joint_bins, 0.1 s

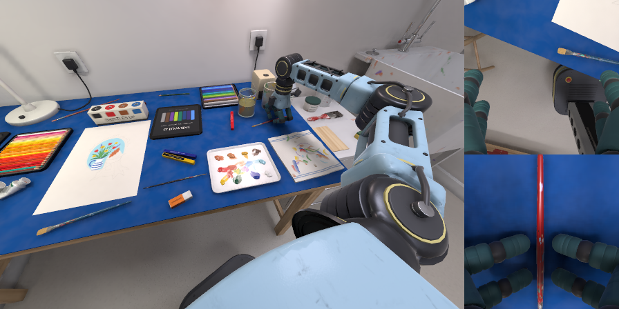R joints 102 75 -103 78 93 -90 -169, 470 -513 -2, -1 0 -100, -99 16 1, 17, tips 19 -17 109, 19 17 109, -19 17 109, -19 -17 109. L joints 120 57 -91 86 106 -115 123, 465 327 204, 0 0 -100, 0 -100 0, 112, tips 19 66 131, 19 -66 131, -19 -66 131, -19 66 131. Torso joints 456. Base. Head -34 49. Camera 117 -45 413, 54 -37 -75, -56 -83 0

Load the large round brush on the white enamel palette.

128 128 128 128 128 128 128 40 128 128 128 128 128 128 128 128 128 128 128 128 128 128 128 128 128 128 128 255 128 128 128 128 128 128 128 128 128 128 128 128 128 128 128 128 128 128
